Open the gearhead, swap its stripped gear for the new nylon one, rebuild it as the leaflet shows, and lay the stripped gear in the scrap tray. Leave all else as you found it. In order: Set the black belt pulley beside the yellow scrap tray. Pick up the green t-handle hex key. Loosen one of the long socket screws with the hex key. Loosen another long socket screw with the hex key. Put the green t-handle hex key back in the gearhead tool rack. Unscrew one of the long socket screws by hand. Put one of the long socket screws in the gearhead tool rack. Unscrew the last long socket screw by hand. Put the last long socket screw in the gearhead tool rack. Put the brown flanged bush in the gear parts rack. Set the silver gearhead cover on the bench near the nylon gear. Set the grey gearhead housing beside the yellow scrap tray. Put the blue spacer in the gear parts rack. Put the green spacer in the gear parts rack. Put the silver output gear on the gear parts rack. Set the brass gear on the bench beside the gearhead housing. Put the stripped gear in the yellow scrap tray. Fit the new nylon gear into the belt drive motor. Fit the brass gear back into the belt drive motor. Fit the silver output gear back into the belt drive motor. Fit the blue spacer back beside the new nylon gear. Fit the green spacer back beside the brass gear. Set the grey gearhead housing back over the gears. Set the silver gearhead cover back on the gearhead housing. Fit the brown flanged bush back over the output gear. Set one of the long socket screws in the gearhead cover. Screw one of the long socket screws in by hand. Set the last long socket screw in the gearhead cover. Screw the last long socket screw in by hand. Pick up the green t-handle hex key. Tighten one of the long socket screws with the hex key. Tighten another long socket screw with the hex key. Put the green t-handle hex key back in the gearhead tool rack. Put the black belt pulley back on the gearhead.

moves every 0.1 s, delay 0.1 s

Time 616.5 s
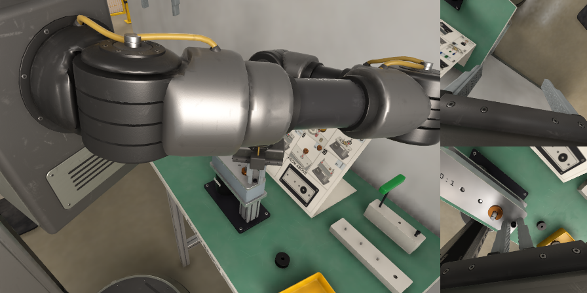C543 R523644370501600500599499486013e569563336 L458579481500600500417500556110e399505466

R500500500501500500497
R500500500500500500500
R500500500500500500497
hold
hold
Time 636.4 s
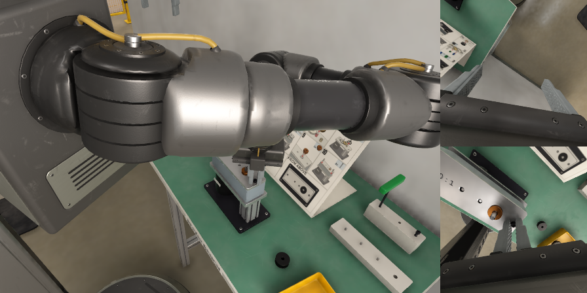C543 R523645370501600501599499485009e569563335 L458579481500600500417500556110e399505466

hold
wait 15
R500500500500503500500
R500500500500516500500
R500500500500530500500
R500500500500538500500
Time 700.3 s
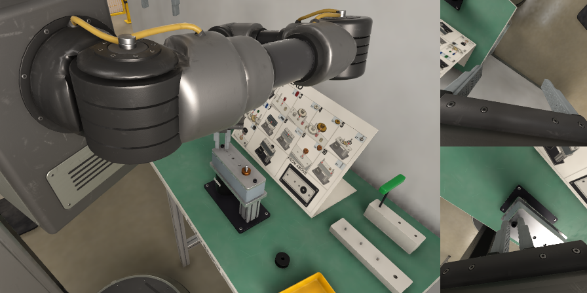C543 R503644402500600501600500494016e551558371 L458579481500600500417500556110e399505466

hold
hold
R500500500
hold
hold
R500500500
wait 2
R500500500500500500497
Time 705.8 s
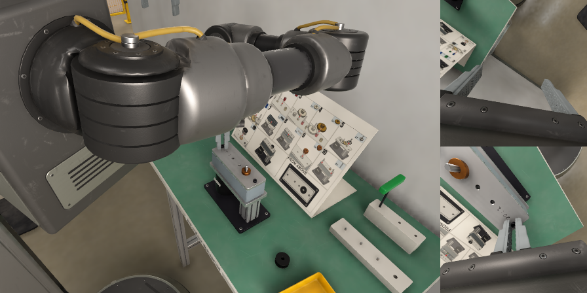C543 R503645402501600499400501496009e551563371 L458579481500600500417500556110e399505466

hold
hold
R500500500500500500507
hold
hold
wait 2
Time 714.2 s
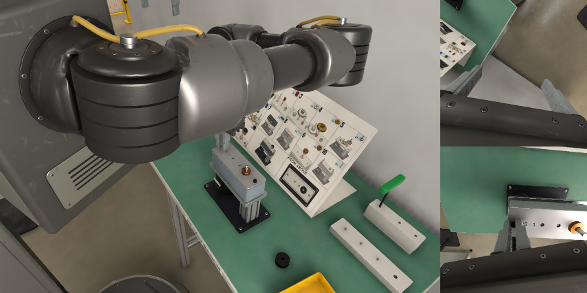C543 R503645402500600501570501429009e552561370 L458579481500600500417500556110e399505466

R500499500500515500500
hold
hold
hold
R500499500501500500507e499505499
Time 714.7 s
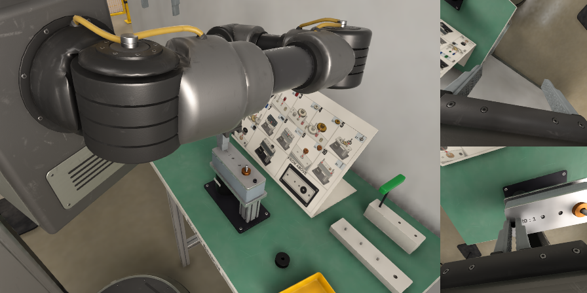C543 R503645402500600501551501414009e552562370 L458579481500600500417500556110e399505466

hold
hold
hold
hold
hold
hold
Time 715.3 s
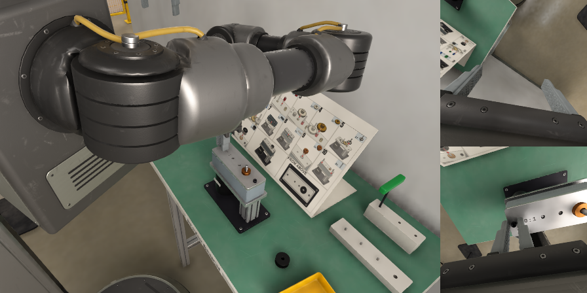C543 R503644402500600501551501414016e552563370 L458579481500600500417500556110e399505466

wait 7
R500495499
R500488499500499500524e501484503
R500481500e500472506
R500476500499499500500e499466507
R502472499499499500500e501462504
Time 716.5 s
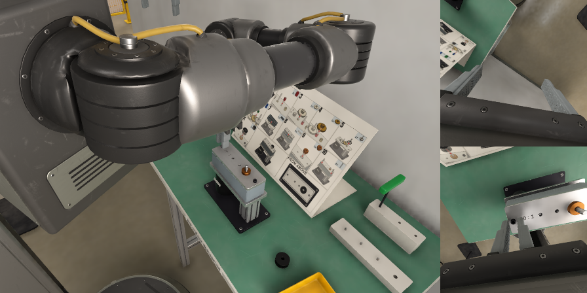C543 R503641402500600501551501414020e552558371 L458579481500600500417500556110e399505466

R505472496499498500500e504461499
R514479490e508463490
R522487483499499500500e514465481
R533495476e518466472
R540498473e522473463
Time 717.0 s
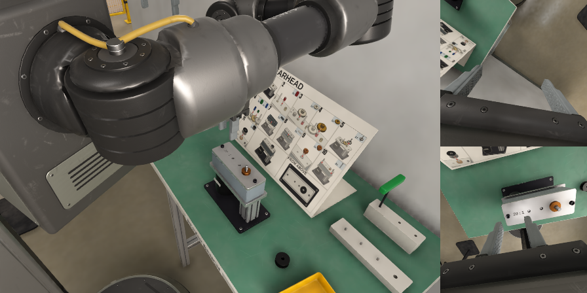C543 R508630398501600500553500415040e555539368 L458579481500600500417500556110e399505466

R544498470e526485453
R546497469e527494447
R548496468e525497443
R549498467e522500441
R548499466e517502441
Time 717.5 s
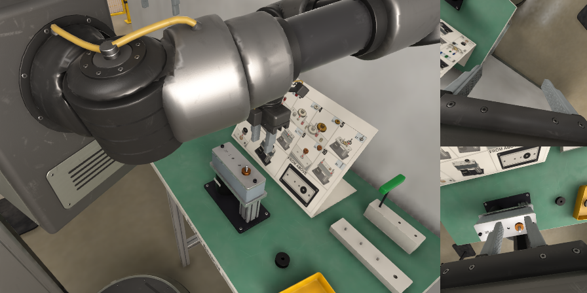C543 R530628384500600500553500415040e567532345 L458579481500600500417500556110e399505466

R548498466e513501442
R547497466
R547497466
R546498466
R546499469
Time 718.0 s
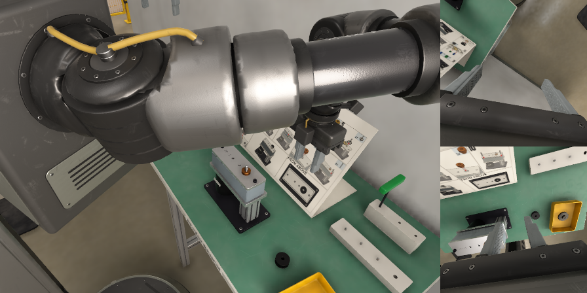C543 R553627366500600500553500415040e573533315 L458579481500600500417500556110e399505467

R550501475
R554502483
R556503494
R556505505
R554507517
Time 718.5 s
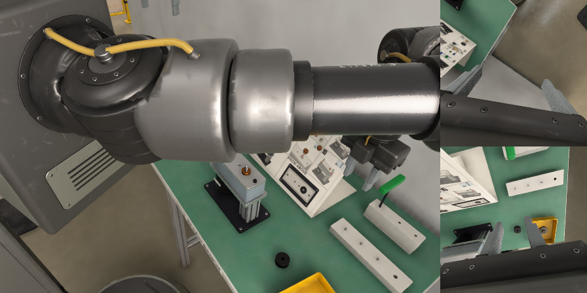C543 R579628355500600500553500415040e573536300 L458579481500600500417500556110e399505467

R551507525
R547507528
R543507527
R534510522
R525514518
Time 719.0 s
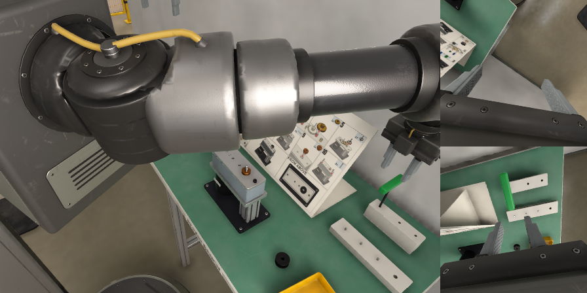C543 R604631365499600500553500415040e573538318 L458579481500600500417500556110e399505467

R515521513
R507525508
R502525503
R501521501
R500515501
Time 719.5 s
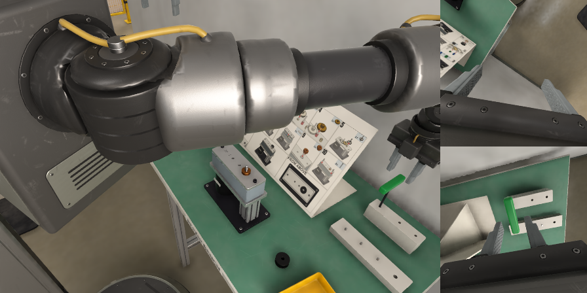C543 R611641370500600499553500415040e572545330 L458579481500600500417500556110e399505467

R499509501
R499506501
R500506501
hold
hold
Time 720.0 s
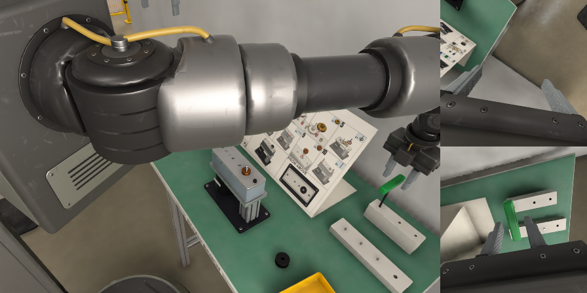C543 R611647370500600500553499415040e571549332 L458579481500600500417500556110e399505467

R500500500
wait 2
R500501500
R500503500
R499505499
R499506499
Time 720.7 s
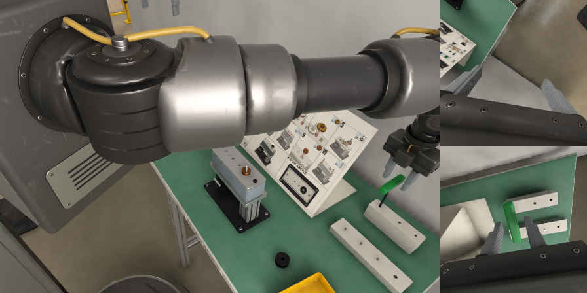C543 R611648371500600500553500415040e571550332 L458579481500600500417500556110e399505467

R499506499
R500506500
R500506500
R500506500
R499505500500501500500
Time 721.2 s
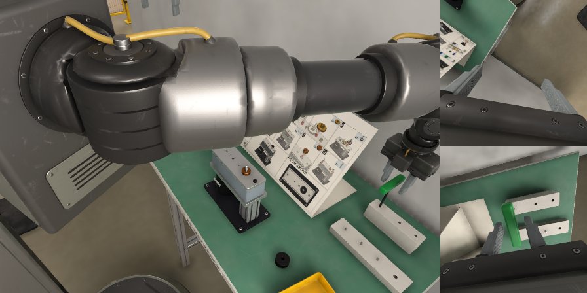C543 R611651370500600500553500415040e571552333 L458579481500600500417500556110e399505467

R499505500
R500506500
R500507500
R500507500
R500506500
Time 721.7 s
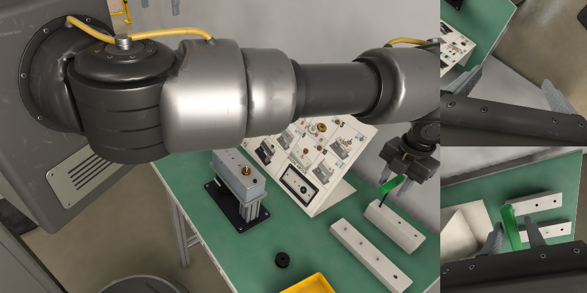C543 R611654370500600500553500415040e571554334 L458579481500600500417500556110e399505467

R499505500
R499505499
R499504499
R500503500
hold
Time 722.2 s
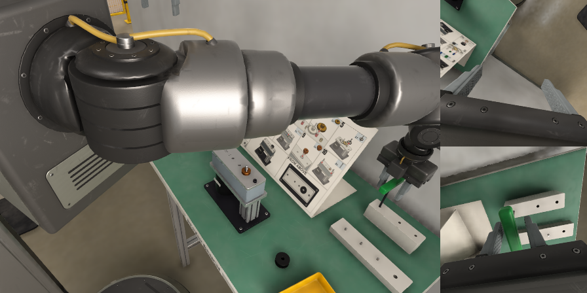C543 R611657370500600499553499415040e570556334 L458579481500600500417500556110e399505467

R500500500
hold
R500499500500500500487
hold
hold
R500499499
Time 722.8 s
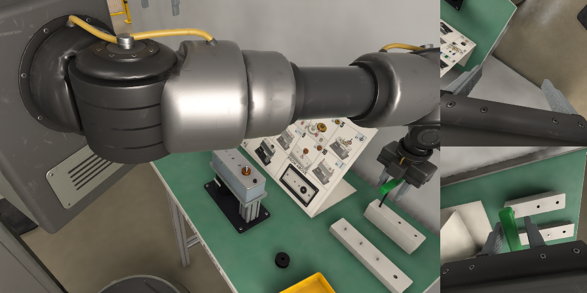C543 R611657370500600500553500415031e570556335 L458579481500600500417500556110e399505467

hold
hold
R499500500500500500473
hold
hold
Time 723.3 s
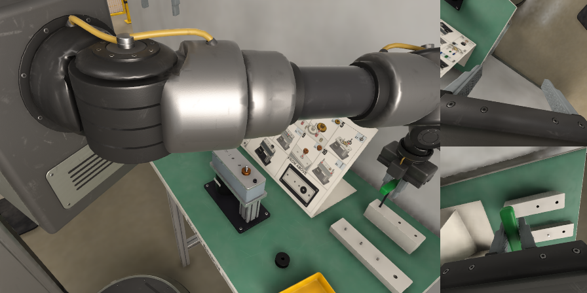C543 R611657370500600500553499415018e570556334 L458579481500600500417500556110e399505467

R500500500
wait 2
R500496500
R500491500
R500487499
R499485499
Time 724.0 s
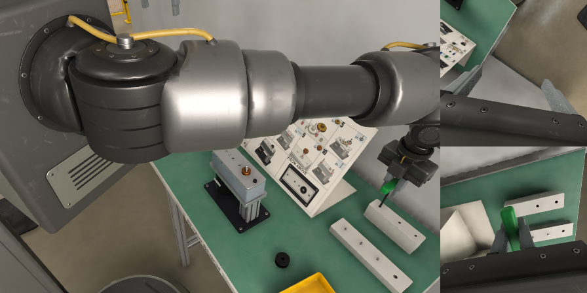C543 R611655370500600499553500415017e570555334 L458579481500600500417500556110e399505467

R499484499
R499484499
R499484499
R500484499
R499484500
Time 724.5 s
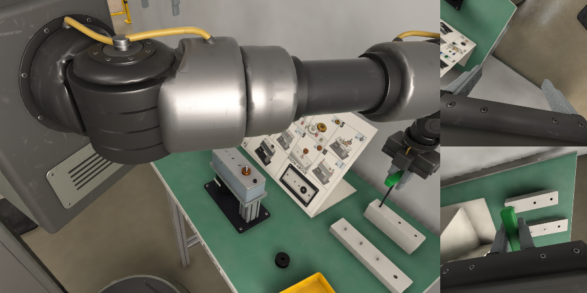C543 R611648370500600500553500415017e572550331 L458579481500600500417500556110e399505467

R499482500
R499476499
R498470499
R492470496
R485474494
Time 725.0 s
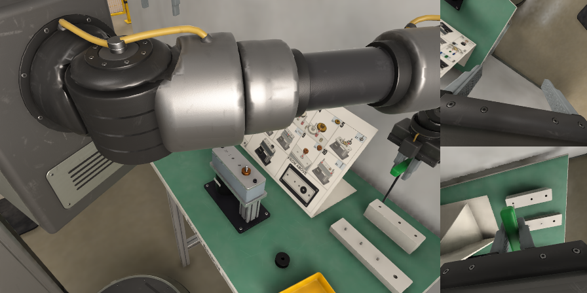C543 R611637370500600500553500415017e572543328 L458579481500600500417500556110e399505467

R477477490
R470478487
R463476483500500501500
R457473482e499484462
R453473480e497482464
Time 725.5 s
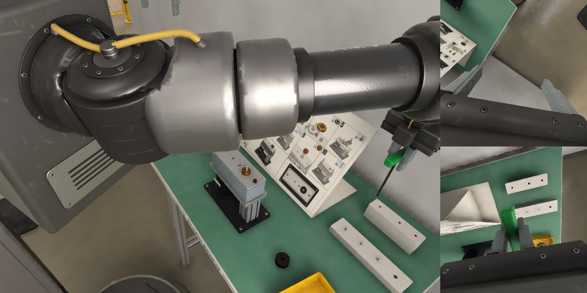C543 R599625365501600500553499415017e573536313 L458579481500600500417500556110e399505467

R452475481e496485468
R451478484e496485475
R451481489e496487484
R449485496e498489494
R448488502e499491504
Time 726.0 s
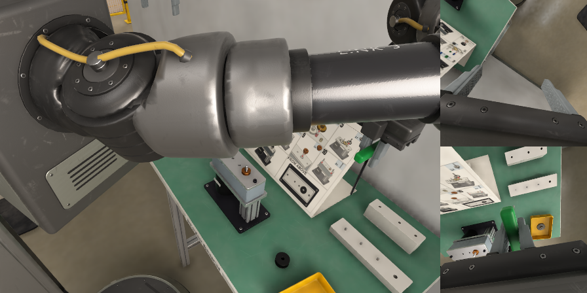C543 R575613357501600500553500415017e571528299 L458579481500600500417500556110e399505466

R447490510e500488517
R446494514e500487527
R445494518e499485536
R444494519e497484544
R444494519e494483549
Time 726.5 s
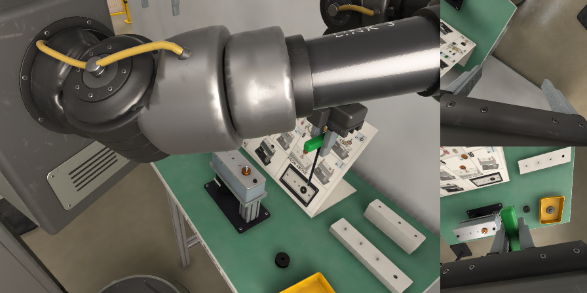C543 R550609361501600500553500415017e571523308 L458579481500600500417500556110e399505466

R447495518e491484551
R455498515e490488545
R465501511e491492537
R478507506
R488513503
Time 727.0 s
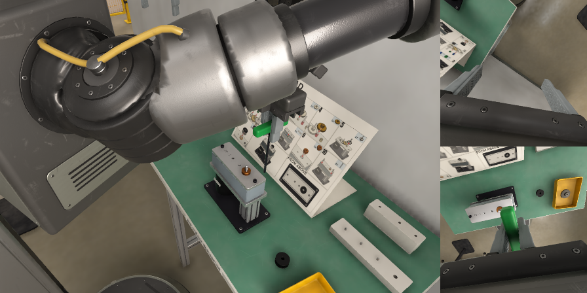C543 R526607369501600500553499415017e567516331 L458579481500600500417500556110e399505466

R496514500
R499511500
R500508500
R499506500
R499504500
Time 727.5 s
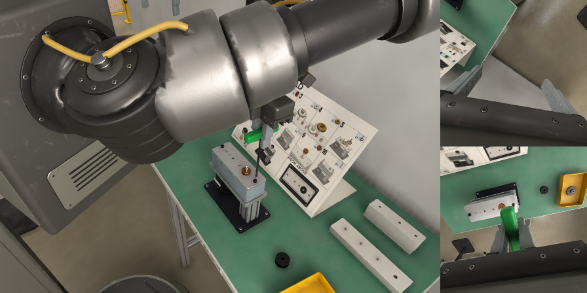C543 R523613370500600499553500415017e567519336 L458579481500600500417500556110e399505466

R499503500
hold
hold
hold
hold
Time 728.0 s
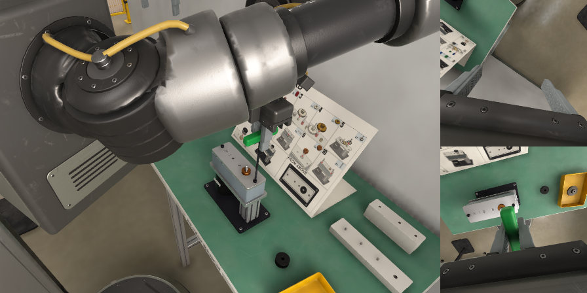C543 R523614370500600500553500415017e567521336 L458579481500600500417500556110e399505466

R499500500
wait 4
R500499500
hold
R500498500
hold
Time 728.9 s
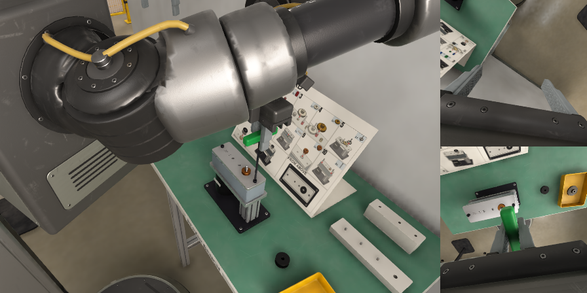C543 R523614370500600500553500415017e567521337 L458579481500600500417500556110e399505466

hold
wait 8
R499501500
hold
R500501499
R500501499
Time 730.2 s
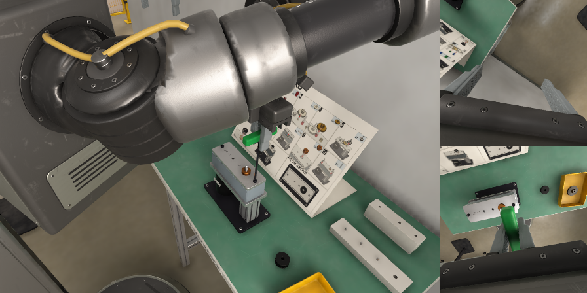C543 R523614370500600500553500415017e567521337 L458579481500600500417500556110e399505466

R500502500
hold
R500501500
R500501500
hold
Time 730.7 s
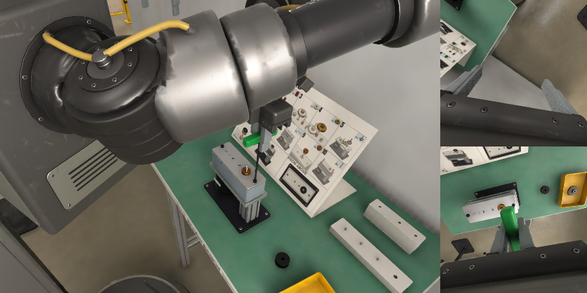C543 R523615370500600499553500415017e567521337 L458579481500600500417500556110e399505466

R500501500
R500501500
R500502500
hold
R500501500
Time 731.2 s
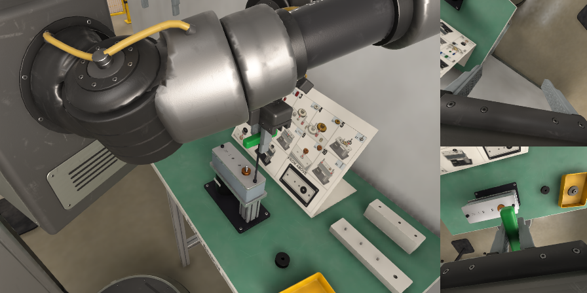C543 R523616370500600500553500415017e567522337 L458579481500600500417500556110e399505466

R500501499
hold
R500502499
R500501500500500500500
hold
R500500500
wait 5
R500501500
hold
hold
hold
hold
R501502500
hold
R501501500
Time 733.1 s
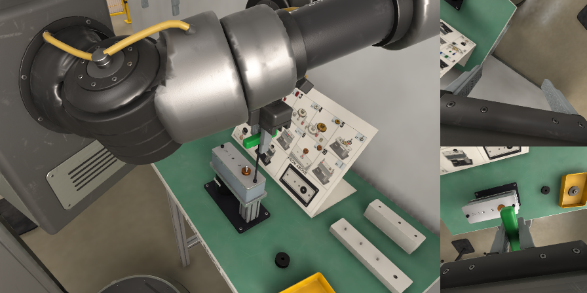C543 R523616370500600500553500415017e568522337 L458579481500600500417500556110e399505466

hold
R500501500
R500502500
hold
R500501500
hold
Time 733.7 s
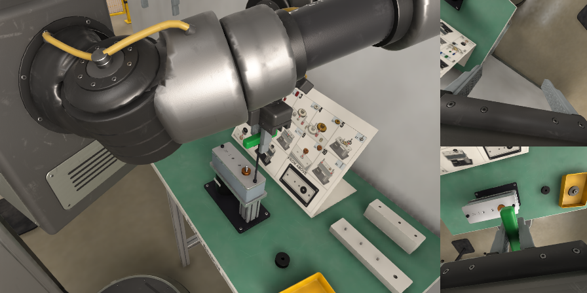C543 R523616370500600500553500415017e568522337 L458579481500600500417500556110e399505466

R500501499
hold
R500502500
hold
R500501500
hold
